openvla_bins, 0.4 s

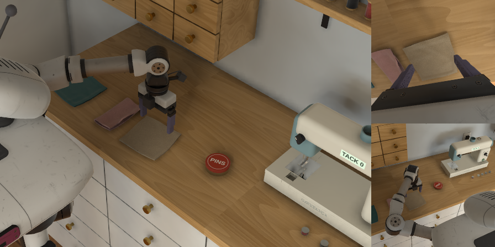R -86 -9 1853, -4 74 67, 74 47 -47, 100. Camera 1297, 3 -74 -67

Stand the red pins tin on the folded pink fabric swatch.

190 158 97 127 128 127 241
